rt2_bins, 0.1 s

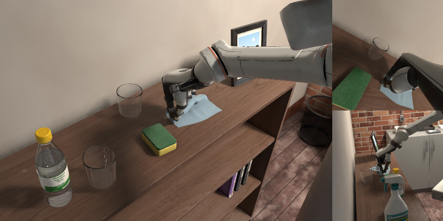R 466 352 984, 2 2 -100, 85 53 3, 0, tips 19 58 177, 24 73 179, 9 64 89, -15 61 79, -31 60 72. Camera -340 378 1631, 79 0 -62, 3 -100 3

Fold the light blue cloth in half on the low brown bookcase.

0 127 129 127 127 129 128 255 128 128 128 128 128 128 128 128 128 128 128 128 128 128 128
